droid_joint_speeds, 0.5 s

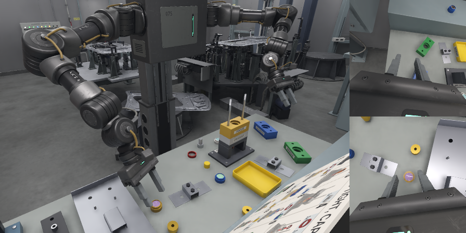R joints 75 64 -110 91 -26 -9 -91, 561 -465 53, 46 19 -87, 38 -92 0, 52. L joints 89 46 -122 116 -24 -47 -54, 583 241 156, 69 -13 -71, -18 -98 0, 37. Torso joints 893. Base. Camera 953 -681 528, -71 54 -45, 61 79 -2

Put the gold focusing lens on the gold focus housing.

[-0.04, -0.04, 0.00, -0.06, 0.03, 0.02, 0.00, 0.53, 0.00, 0.00, 0.00, 0.00, 0.00, 0.00, 0.00, 0.66, 0.000, 0.000, 0.000, 0.000]
